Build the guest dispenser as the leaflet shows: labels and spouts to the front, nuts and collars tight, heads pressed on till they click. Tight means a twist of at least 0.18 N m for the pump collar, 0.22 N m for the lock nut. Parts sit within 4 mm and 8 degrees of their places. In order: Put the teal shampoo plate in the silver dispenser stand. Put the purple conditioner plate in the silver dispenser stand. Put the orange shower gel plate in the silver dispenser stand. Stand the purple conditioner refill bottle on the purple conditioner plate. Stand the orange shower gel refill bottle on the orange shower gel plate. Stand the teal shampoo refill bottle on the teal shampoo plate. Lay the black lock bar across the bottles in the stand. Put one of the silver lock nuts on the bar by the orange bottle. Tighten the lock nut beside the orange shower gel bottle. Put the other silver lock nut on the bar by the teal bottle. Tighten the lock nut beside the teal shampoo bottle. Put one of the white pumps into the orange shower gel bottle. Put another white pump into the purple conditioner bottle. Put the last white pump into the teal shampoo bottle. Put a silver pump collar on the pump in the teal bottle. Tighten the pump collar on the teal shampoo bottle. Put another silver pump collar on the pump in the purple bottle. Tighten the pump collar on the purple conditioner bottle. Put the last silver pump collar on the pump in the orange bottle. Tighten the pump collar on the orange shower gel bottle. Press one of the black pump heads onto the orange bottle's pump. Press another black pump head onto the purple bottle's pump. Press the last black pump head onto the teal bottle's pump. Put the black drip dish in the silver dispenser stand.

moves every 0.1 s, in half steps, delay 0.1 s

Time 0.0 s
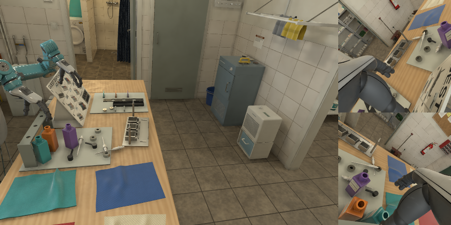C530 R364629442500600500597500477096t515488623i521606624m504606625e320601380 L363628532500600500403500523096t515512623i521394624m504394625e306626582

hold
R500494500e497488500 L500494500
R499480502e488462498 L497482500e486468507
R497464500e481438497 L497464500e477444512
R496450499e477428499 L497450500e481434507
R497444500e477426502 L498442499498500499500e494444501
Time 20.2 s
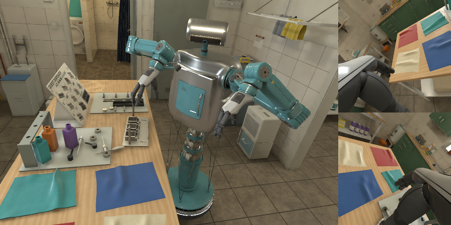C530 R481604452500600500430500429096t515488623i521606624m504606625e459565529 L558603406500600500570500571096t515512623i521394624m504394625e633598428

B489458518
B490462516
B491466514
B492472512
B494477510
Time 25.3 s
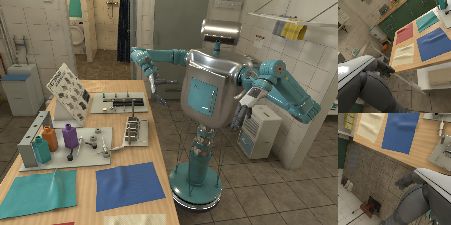C530 R508604475592508461479593469096t515488623i521606624m504606625e458589573 L577603417500600500572500570096t515512623i521394624m504394625e652599441

R384464526521566385500e492548603
R360478534525568383500e500542607
R339496546528572380500e508534609
R324518561526574378500e517526611
R313536581523576379500e525514610
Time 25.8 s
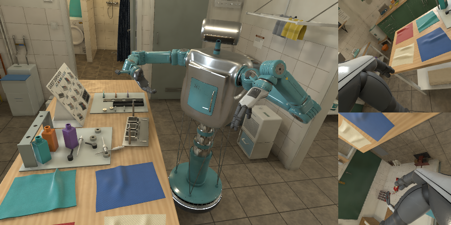C530 R474594481523453415561575476096t515488623i521606624m504606625e456601601 L577603417500600500572500570096t515512623i521394624m504394625e652598441

R312556603523578379500
R318568627520580379500
R333576650515582379500
R352576671508586381500
R377570687500588388500
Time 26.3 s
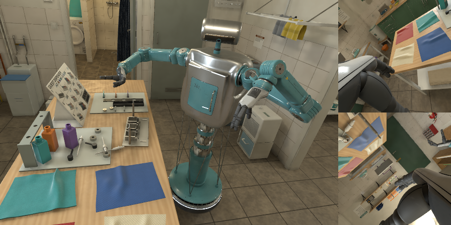C530 R422611511429503430570499429096t515488623i521606624m504606625e465600628 L577603417500600500572500570096t515512623i521394624m504394625e653598441

R407562696495590394500
R436550694488590402500
R465538685485588412500
R490526671483586421500
R511516652482582431500
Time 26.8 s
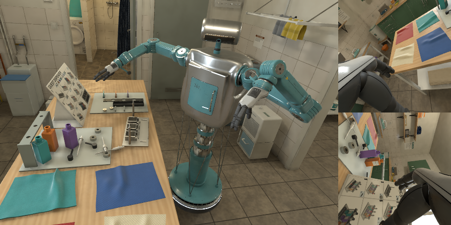C530 R400629564435575489477466409096t515488623i521606624m504606625e479587648 L577603417500600500572500570096t515512623i521394624m504394625e653598441

R523508631483576442500
R531500612484568450500e545456522
R535494592486560457500e540456515
R536492575488552464500e534462510
R532490558489542473500e528470507
